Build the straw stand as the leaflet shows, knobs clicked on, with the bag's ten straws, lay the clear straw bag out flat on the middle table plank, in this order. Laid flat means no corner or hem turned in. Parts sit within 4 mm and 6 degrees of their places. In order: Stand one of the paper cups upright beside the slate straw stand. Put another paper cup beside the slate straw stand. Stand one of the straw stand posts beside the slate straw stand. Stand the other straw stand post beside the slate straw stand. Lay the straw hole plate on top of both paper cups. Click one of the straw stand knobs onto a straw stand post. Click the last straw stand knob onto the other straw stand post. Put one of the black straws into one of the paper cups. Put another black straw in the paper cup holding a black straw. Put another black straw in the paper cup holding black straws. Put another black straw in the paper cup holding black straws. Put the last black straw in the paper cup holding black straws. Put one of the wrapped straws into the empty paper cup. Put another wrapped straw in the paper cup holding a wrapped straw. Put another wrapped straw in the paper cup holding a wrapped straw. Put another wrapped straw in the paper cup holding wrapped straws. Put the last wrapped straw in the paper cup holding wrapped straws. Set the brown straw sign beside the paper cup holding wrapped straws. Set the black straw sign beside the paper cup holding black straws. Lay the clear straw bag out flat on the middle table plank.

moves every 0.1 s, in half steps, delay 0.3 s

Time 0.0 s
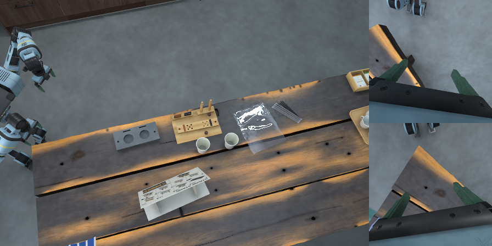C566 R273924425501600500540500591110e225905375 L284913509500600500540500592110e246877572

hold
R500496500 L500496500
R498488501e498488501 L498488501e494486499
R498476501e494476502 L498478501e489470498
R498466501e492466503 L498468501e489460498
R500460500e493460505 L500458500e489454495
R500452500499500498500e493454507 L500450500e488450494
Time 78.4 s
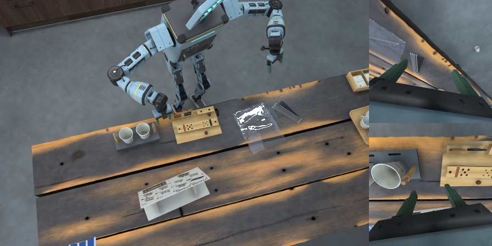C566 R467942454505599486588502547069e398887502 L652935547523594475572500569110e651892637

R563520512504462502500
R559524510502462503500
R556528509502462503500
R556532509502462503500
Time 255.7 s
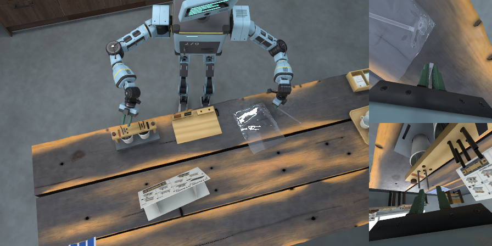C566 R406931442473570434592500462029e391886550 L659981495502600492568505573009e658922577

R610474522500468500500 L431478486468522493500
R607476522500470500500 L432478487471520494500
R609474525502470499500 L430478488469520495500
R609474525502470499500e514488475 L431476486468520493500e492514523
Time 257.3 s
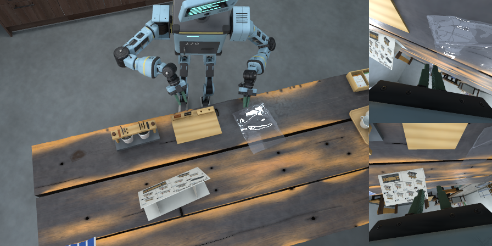C566 R499905468536571439586500551032e406877531 L598958484486550414596526500009e646938597

R607474529500470500500e566486462 L428474492468522493500
R607476529502470499500e570488464 L428476495468522493500
R606472528500470497500e571484469 L429472494469520495500
R601474528499470498500 L430474496471520494500
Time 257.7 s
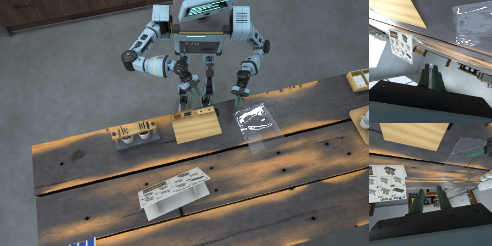C566 R522900474549571449572500570032e419873522 L583953483475530408596519480009e638944598

R596474527499472498500 L433476496471518494500
R580478522500478500500 L446480497477516495500
R558488515500484500500 L460486499483512497500
R534492510499488498500 L477492499489506498500
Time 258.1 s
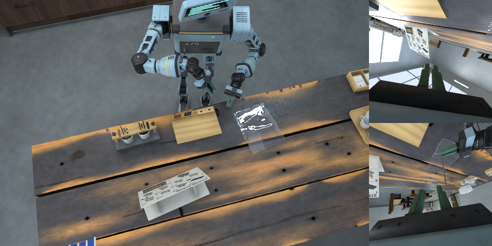C566 R544894480559571461555500584032e434870515 L567947481462510408593507463009e631949597

R519496506 L486496500494504499500
R507496503500498500500
R504498502 L497498500
R503500500
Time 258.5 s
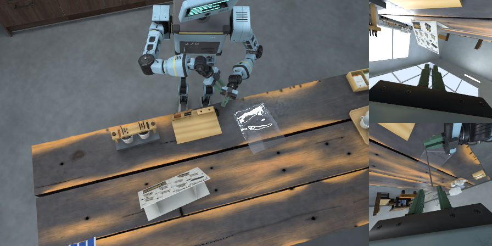C566 R555892483563571468545500589032e445869512 L560944481456501410590501456009e627952595

hold
hold
hold
R508510497500500500488
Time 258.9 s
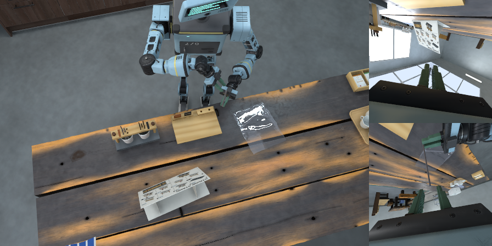C566 R556891484563571469544500590032e446869512 L559944481455500410590500455009e627952594

R516520491
R525528487
R528530485
R525526490e522508496
R517520493e516504498
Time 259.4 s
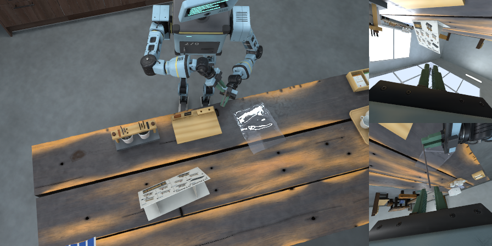C566 R558894482563571469544500590020e448870512 L559944481456500410590500456009e627952594

R508510494 L500500500
hold
R500500500
R501498502500500500480
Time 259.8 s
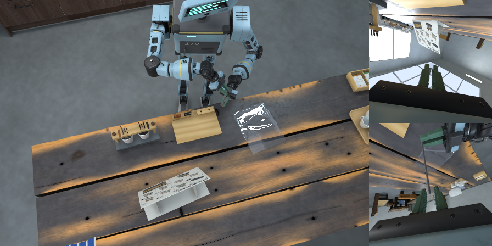C566 R563899480563571469544500590020e453873511 L559944481456500410590500456009e627952594

hold
R500500500
hold
hold
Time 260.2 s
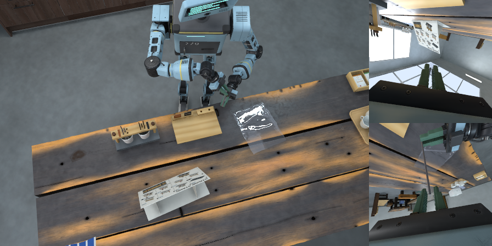C566 R563899480563571469544500590010e453873511 L559944481456500410590500456009e626952594

hold
L500500500498500501517
hold
hold
hold
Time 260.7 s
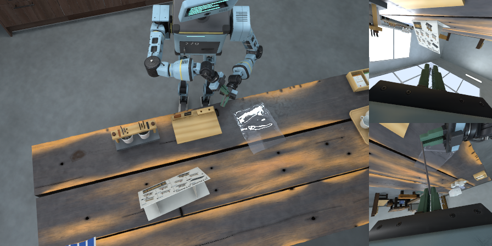C566 R563899480563571469544500590005e453873511 L559944481456500410590500456009e627952594

R489500498500502500500 L505500507
R471498494500508500500 L511500519
R442496488500518500500 L517500527504498499500
R411496482500528500500 L520502528513494498500
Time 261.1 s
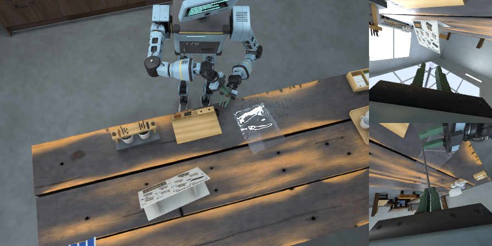C566 R563899480563571469545500590005e453873511 L559944481456500410590500456026e626952595

R393496478500536500500e418490519 L527500517520490498500
R388496477500536500500e419488524 L541496505526488496500
R388496477501536502500e424490528 L553494494529486496500
R387496476501536502500e426494531 L557492491532484497500
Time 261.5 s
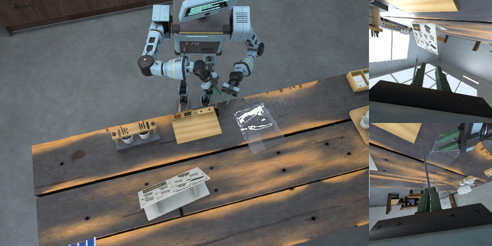C566 R548898477558571459558500581005e444873512 L563944486458506409591502458026e629950599

R386496478500536500500e431492535 L560490491534482496500
R386498478500536500500e432500536 L559490492534484496500
R386494478501538502500e440498536 L559488492532484497500
R387498480501538502500e444498538 L560490494534484496500
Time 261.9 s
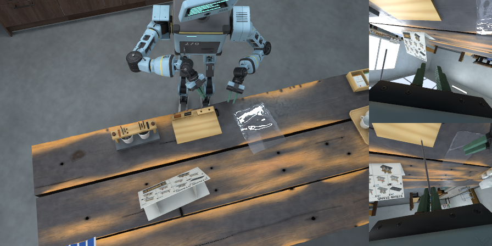C566 R524897472545571445578500563005e427871518 L575943486468527409595508469026e639944595

R387494480500536503500 L560490494534484496500
R384494479500536503500 L559488497532484497500
R384498479500536500500 L558490498532482497500
R386496481500536500500e456500541 L559488500534484496500
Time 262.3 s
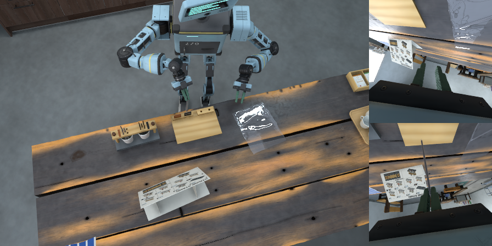C566 R499896467528571435592500539005e413870526 L587940484480550416598511483026e649935586

R386496481500536500500e462496540 L557488501534484496500
R386494481500538500500e465498537 L558488502534484496500
R384496482501538502500e472502533 L557488504534484496500
R385494484501536502500e474500533 L557486504531484495500
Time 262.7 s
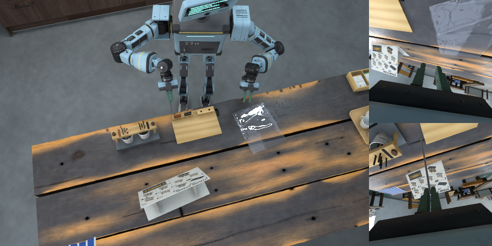C566 R475896463510571430599500514005e402871535 L600938484491569429599511498026e654926578

R385494484498536501500e478502531 L556486506531484495500
R385498484498536501500e481504526 L555488508532484497500
R386500481501536502500e485502520 L546490506529486496500e505474469
R388496477500536500500e490498514 L537490503522490496500e506472478
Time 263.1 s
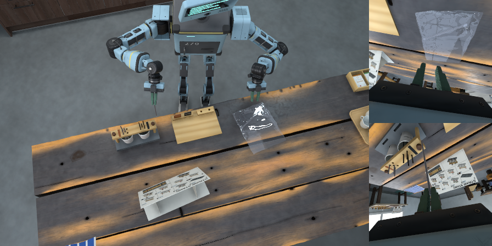C566 R450894459490571430599500486005e395871543 L612936485501585447599506512026e657919570

R400498473500532500500 L526492501513492498500e506474488
R419506469500522500500 L514498502507496500500e507482495
R433508462498510501500 L507498503504498499500e506486498
R443512455
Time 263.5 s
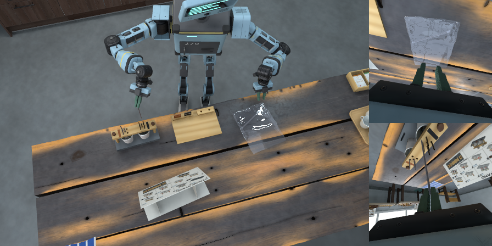C566 R425894454473571435592500461005e392871548 L621933486507593464598501521026e659913564

R452512453
R460514455 L500502500
R469510463
R481506477
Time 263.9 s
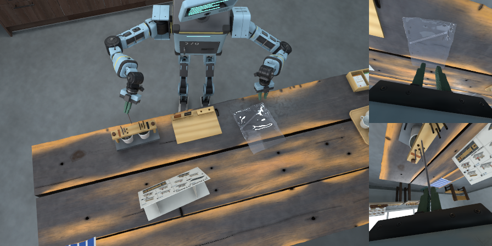C566 R411896446468571437589500454005e392872547 L623933487508594467597500523026e660910563

R491504487
R495502493 L500500500
hold
hold
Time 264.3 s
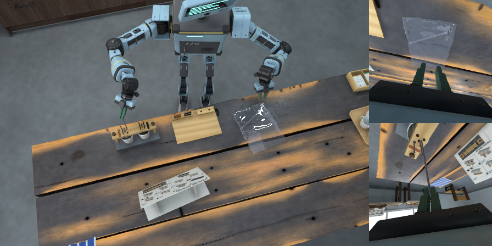C566 R405898439468571437589500454005e394873544 L623933486508594467597500523026e660911564

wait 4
R504504492
R507508485
R505512487
R500510490
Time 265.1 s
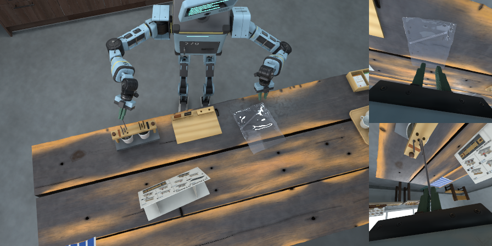C566 R405898438468571437589500454005e394873544 L623933486508594467597500523026e660911564

R499506496
R500504497
hold
hold
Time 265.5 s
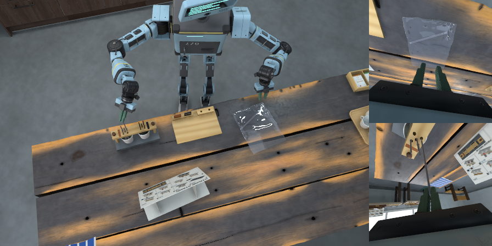C566 R406900436468571437589500454005e396874542 L623933486508594467597500523026e660911564

hold
R497502500
R496506498
R495508496
R497508495
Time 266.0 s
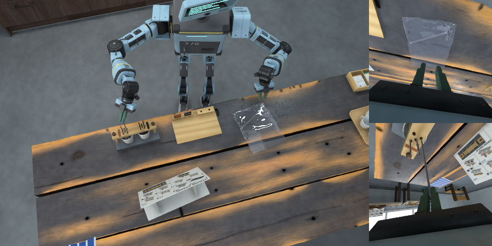C566 R406901435468571437589500454005e396874542 L623933486508594467597500523026e660911564

R498506497
R499506498
R500506500
R501506502
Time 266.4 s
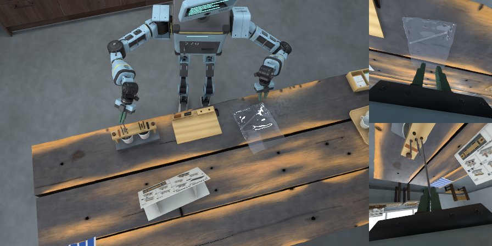C566 R405902435468571437589500454005e396875541 L623933486508594467597500523026e660911564

R501506502
hold
hold
R500500500500502500500
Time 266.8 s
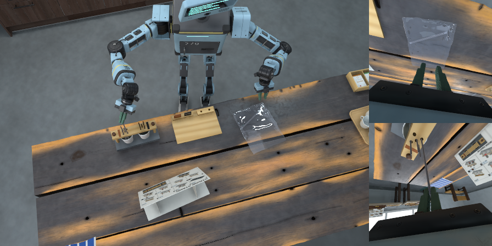C566 R405903435468571437589500454005e396875541 L623933486508594467597500523026e660911564

hold
hold
R500514500
R501530502
R501544502
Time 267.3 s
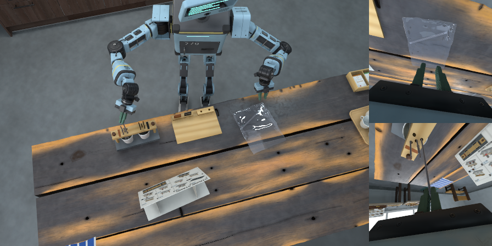C566 R405904435467571437589500454005e396876541 L623933486508594467597500523026e660911564

R500548500e497512502
R500556500e498512501
R501558502
R501562502
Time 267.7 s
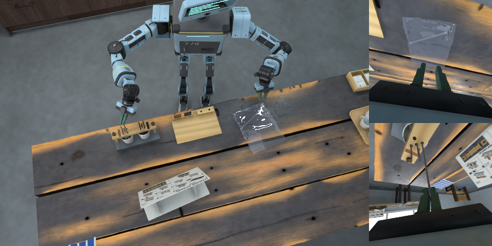C566 R405909435467571437589500454005e396878542 L623933486508594467597500523026e660911564

R500566500
R500564500
R501560502
R501548502
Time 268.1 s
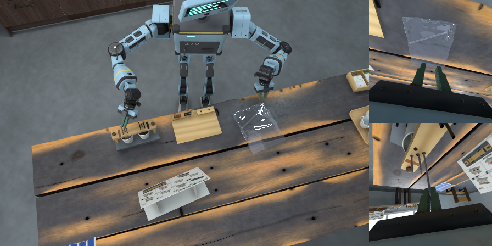C566 R405922435467571437589500454005e396882542 L623933486508594466597500523026e660911563

R500532500500500500514
R500516500500500500505
hold
hold
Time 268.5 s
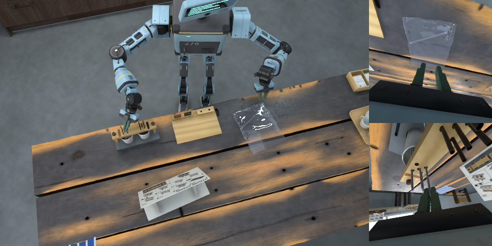C566 R405935435467571437589500454005e396887542 L623933486508594467597500523026e660911563

R500498500
hold
hold
hold
L505518489500498500540
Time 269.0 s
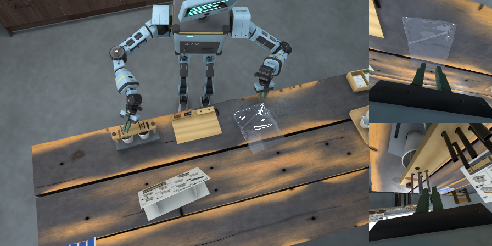C566 R405937435467571437589500454010e397888542 L623933486508594467597500523026e660911563

L508538477500496500540
L514564461500494500540
L519582447497492500540
L521594443497490500540
L520594442497490500540
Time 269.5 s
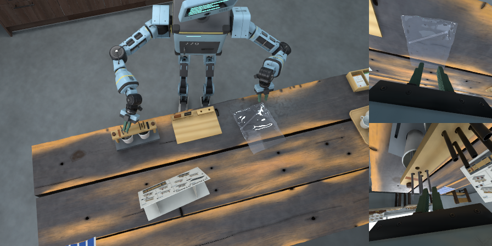C566 R405936435467571437589500454010e397888542 L624937484508594467597500524041e659912563

L520594442496492498500
L518594443496492498500
L518594450496492498500
L517594458497492500500
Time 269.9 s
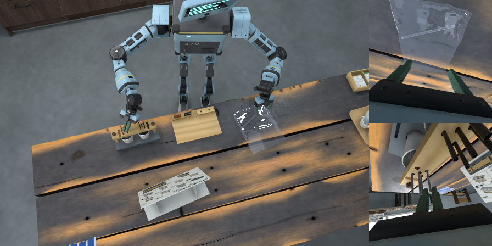C566 R405936435467571437589500454010e397888542 L628956472510594467595500531099e653921560

L510582476
L503564490
L500548497
L500538500499500498500
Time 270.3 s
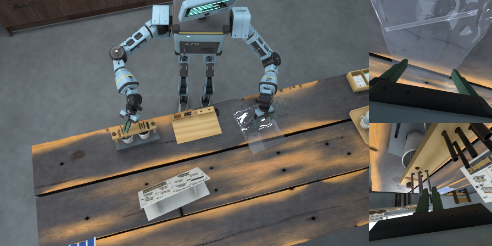C566 R405936435467571437589500454010e397888542 L631976462513593466593500536110e645928555

L500526500
L500520500
L500512500
hold
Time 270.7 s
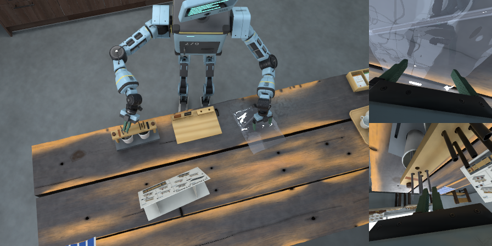C566 R405936435467571437589500454010e397888542 L632988460513593465593500536110e641932555

hold
hold
L500508490
L503506476
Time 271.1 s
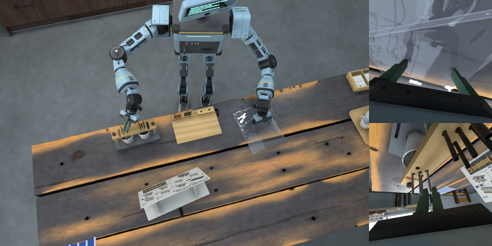C566 R405936435467571437589500454010e397888542 L632990460514593465593500536110e640932555

L504506460
L506506449
L505506445
L505506445
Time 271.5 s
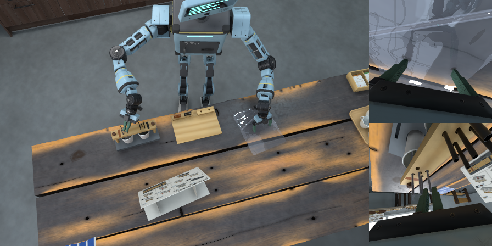C566 R405937435467571437589500454010e397888542 L632990457514593465593500536110e639932553

L504506448
L505506452
L504506465
L502506479
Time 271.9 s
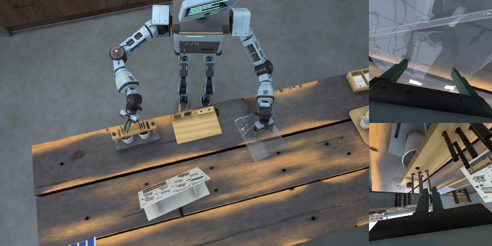C566 R405936435467571437589500454010e397888542 L633990445514593465593500536110e632930542

L500506490
L501506494
hold
hold
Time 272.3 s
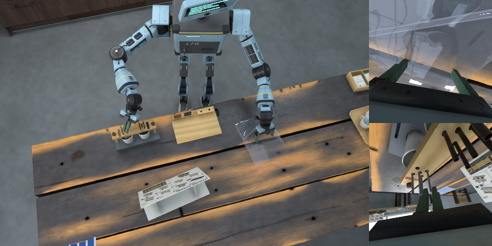C566 R405936435467571437589500454010e397888542 L634990439514593465593500536110e626927535

hold
R508486511500494500500 L498506518
R520470525500486500522 L498506538
R542452539500478500500e471474535 L496506560e545518556
R567448548502470499500e474472536 L493506569
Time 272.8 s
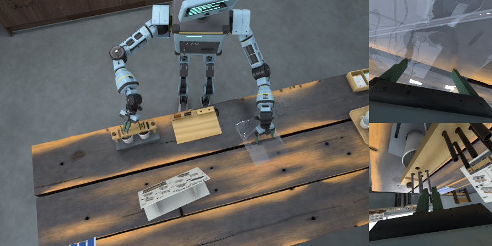C566 R405936435467571437589500454010e397888542 L634990438514593465593500536110e626927534

R589452542500466500500e483478524 L494506573
R602464533500466500500 L494506573501502502500
R611472528502468499500 L492506575
R610470527502468499500 L491506573
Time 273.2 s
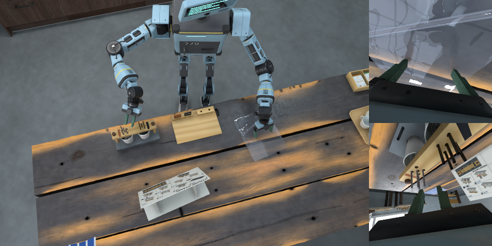C566 R414928443477571433595500468032e391883549 L632990449514592465593500536110e634930545

R611470528500466500500 L492506575503500500500
R611472528500468500500e514486478 L492506575
R611472528502468499500e517484473 L494506573503502500500
R610472530502468499500e521486470 L494506573
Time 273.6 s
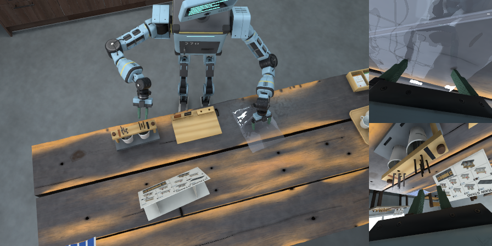C566 R436920450494571429600500492032e391881549 L631990464513592464593500536110e643932558

R610470530500466500500e523488471 L492506575
R611470528500466500500e527486466 L492506575
R610470530500468500500e530486463 L493506566
R609474532502468499500e535488460 L495506558503502500500
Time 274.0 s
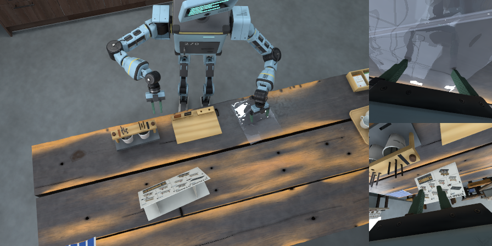C566 R460914456511571430599500516032e394879544 L629990479513593464594500535110e650930570

R611468531500468497500e536486462 L495506541
R610472530500468500500e544484459 L499506526
R608468531500468500500e551480458 L499506513
R608472531500466500500e554482459 L500506507
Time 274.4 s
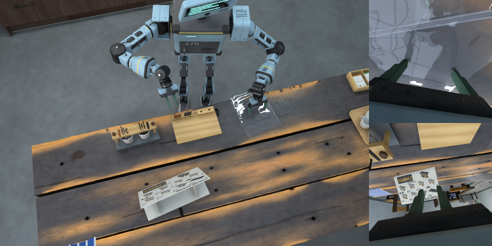C566 R481908462525571434593501536032e401876536 L628990491513593464594500535110e656926580

R607472532500468500500e555484460
R608470534500468500500e562482460
R609470532500468497500e565484463 L501506504500500500500
R609472532500466497500
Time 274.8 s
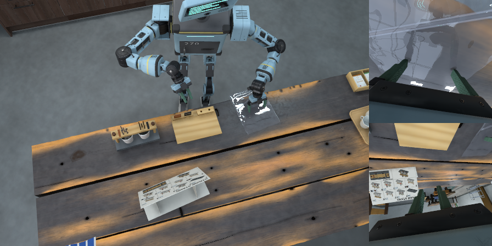C566 R507901470542571444580500560032e412872527 L627990496513593465594500534110e657924582

R605470533500468500500
R601472531500470500500
R585476525500474500500
R563484519500480500500
